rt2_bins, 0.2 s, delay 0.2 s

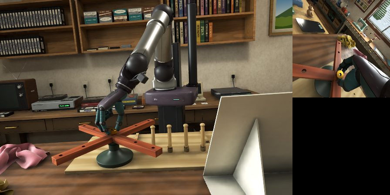R 654 -32 120, 0 0 -100, 71 -70 0, 20, tips 10 30 124, 24 64 125, 5 65 126, -11 43 56, -22 42 51. Base. Camera 1226 305 348, -92 -34 -19, -33 94 -7

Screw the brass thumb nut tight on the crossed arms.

0 128 128 128 128 128 128 162 129 121 128 128 135 128 128 135 128 128 128 129 128 128 129 128 128 128
